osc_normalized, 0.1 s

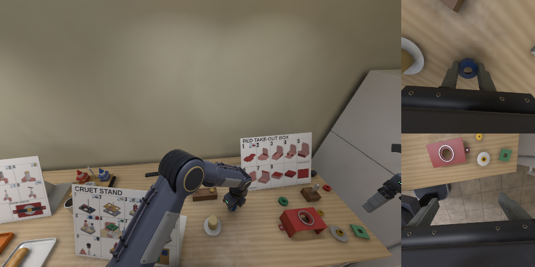R 253 -536 338, 0 0 -100, 0 -100 0, 110. L 412 -165 33, 0 0 -100, 58 -81 0, 33. Base. Camera 60 -4 743, 80 -1 -60, -1 -100 0

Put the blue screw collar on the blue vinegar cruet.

[0.000, 0.000, 0.000, 0.000, 0.000, 0.000, -1.00, 0.000, 0.005, 0.119, 0.000, 0.000, 0.000, 1.00, 0.000, 0.000, 0.000]
